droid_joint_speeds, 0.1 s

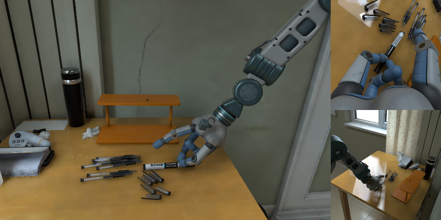R joints 12 -32 30 125 -15 -9 67, 620 206 26, 42 43 -79, 72 -70 0, 4, tips 0 -11 156, 93 0 158, 0 11 159, 24 0 99. Torso joints 505. Camera 316 686 422, 57 -72 -39, -78 -63 3

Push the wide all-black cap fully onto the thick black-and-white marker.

[0.08, -0.04, -0.11, 0.22, -0.02, -0.09, -0.06, 0.98, 0.000, 0.000, 0.000, 0.000, 0.000, 0.000, 0.000, 0.000, 0.000, 0.000, 0.000, 0.000, 0.000]
